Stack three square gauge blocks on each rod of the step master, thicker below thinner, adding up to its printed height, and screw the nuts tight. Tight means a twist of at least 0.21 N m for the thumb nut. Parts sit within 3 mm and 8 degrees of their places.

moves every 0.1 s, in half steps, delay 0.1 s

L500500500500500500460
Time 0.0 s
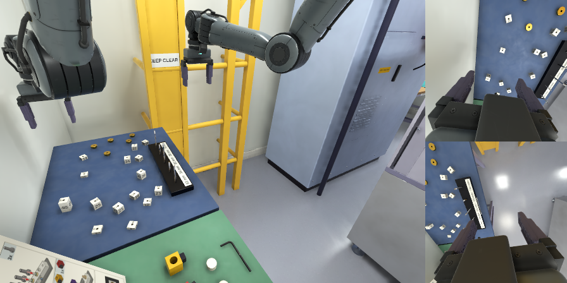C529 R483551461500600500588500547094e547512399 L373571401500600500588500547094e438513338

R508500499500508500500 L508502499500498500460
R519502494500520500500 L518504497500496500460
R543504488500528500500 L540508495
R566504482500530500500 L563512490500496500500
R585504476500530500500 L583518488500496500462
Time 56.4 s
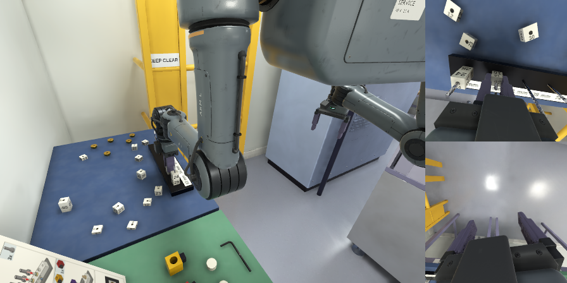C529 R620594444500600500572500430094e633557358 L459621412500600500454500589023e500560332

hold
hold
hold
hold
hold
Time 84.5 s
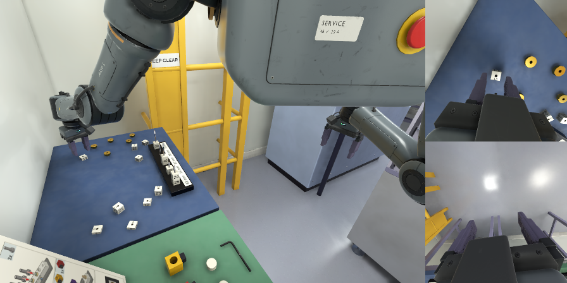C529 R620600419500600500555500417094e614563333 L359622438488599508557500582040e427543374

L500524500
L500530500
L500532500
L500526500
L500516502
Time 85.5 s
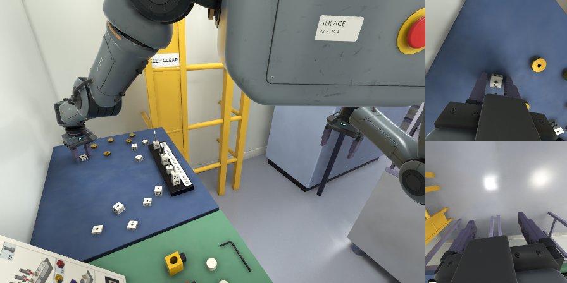C529 R620600419500600500555500417094e614563333 L359630438488599508557500582040e425540378

L500500500500500500460
hold
hold
hold
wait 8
L500494500
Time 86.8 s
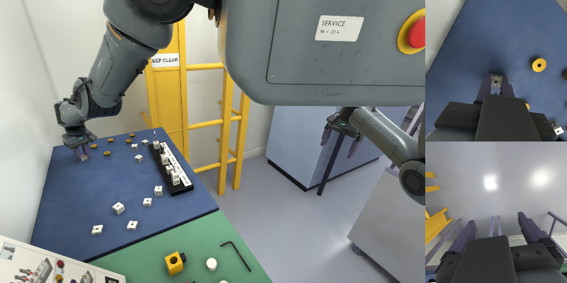C529 R620600419500600500555500417094e614563333 L359630438488599508557500582023e425540378

L502480500500496500500
L517468495500490500500
L544460484500482500500
L570460473500476500500
L587466465498476498500
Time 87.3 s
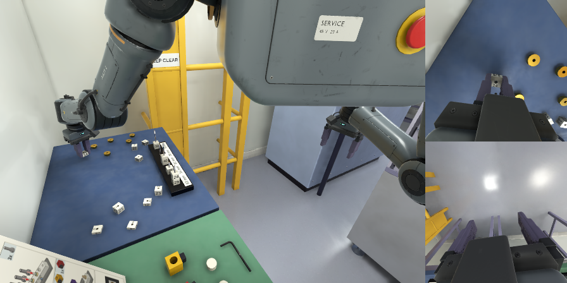C529 R619600419500600500555500417094e614563333 L365622436487599507548500588023e436552368

L595472462498476498500
L599476461500474500500
L600480459500474500500
L599480461500476498500
L599478463500476498500
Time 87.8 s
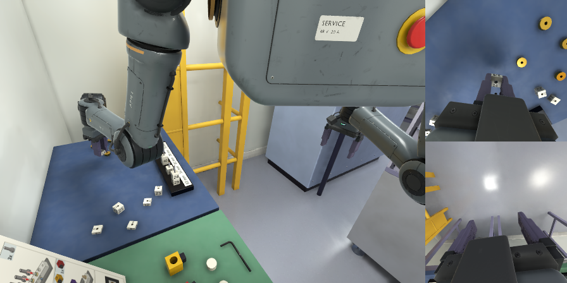C529 R620600419500600500555500417094e614563333 L392614425486599504526500597023e460564354

L599480463498474498500
L600482461498474498500e557508445
L599480463500476500500e554504443
L599478463500476500500e545500439
L601480463500474498500
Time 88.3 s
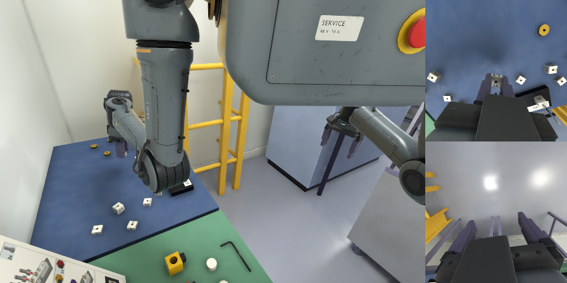C529 R620600419500600500555500417094e614563333 L419608415485599501503500600023e475566337

L601480463500474498500
L599480463500476498500
L599480463500476498500
L599480463500476498500
L593484464500474498500
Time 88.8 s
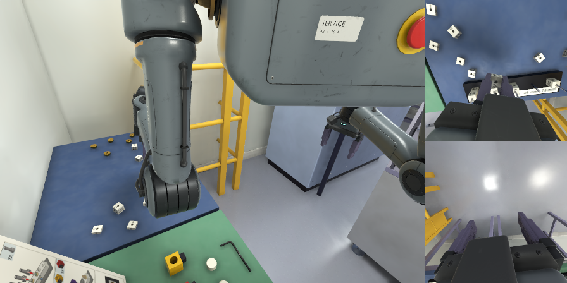C529 R620600419500600500555500417094e614563333 L446602404486599497479500598023e478562319

L582490468500474500500
L568498473500476500500e490488469
L553508480500476498500e496492480
L537514489500480498500
L515516495500490500500
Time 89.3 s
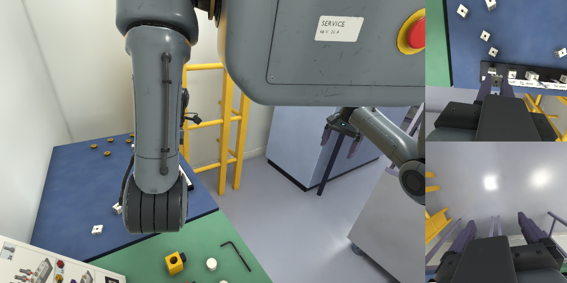C529 R620600419500600500555500417094e614563333 L465601397487599494456500590023e475559311

L504512497
L502506500500500498500
hold
hold
hold
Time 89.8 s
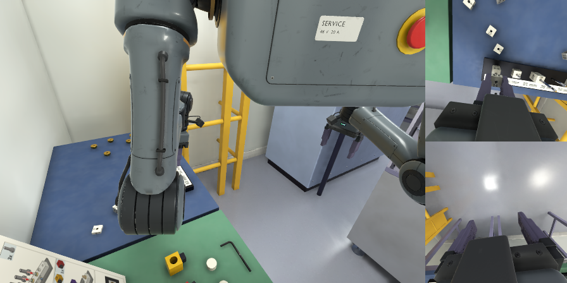C529 R620600419500600500555500417094e614563333 L466603397488599494454500589023e475559311

hold
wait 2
L500502500
L500504500
L500506500
L500508500
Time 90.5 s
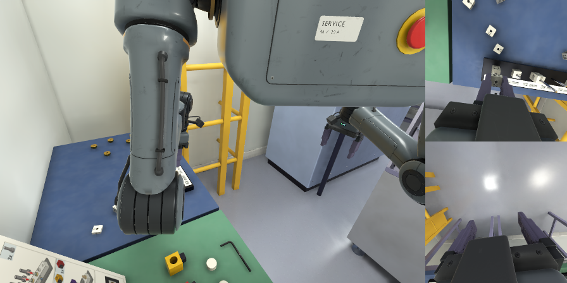C529 R620600419500600500555500417094e614563333 L466604397488599493454500589023e474559311

L500510500
L500512500
L500512500
L500510500
L500510500
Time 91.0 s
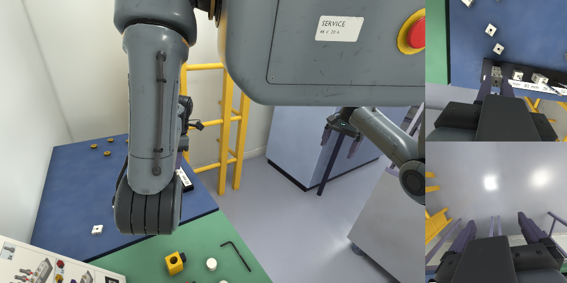C529 R620600419500600500555500417094e614563333 L466607397488599493454500589023e473559310

L500512500
L500512500
L500510500
L500510500
L500510500
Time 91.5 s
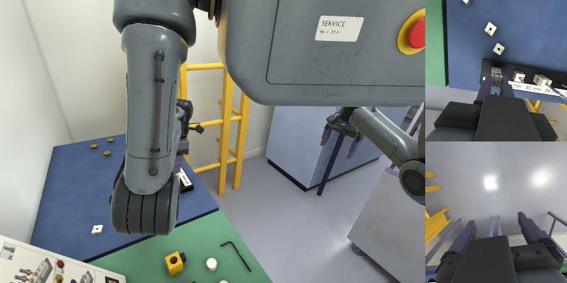C529 R620600419500600500555500417094e614563333 L466610397488599493454500589023e472559310

L500510500
L500510500
L500506500
hold
hold
L500502500500500500517
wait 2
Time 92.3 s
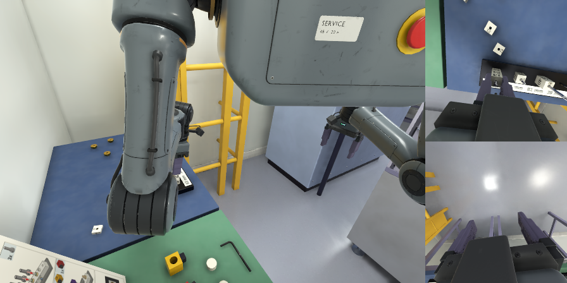C529 R619600419500600500555500417094e614563333 L466612397488599493454500589023e471559310

hold
hold
hold
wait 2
L500498502
L502492502505500493500
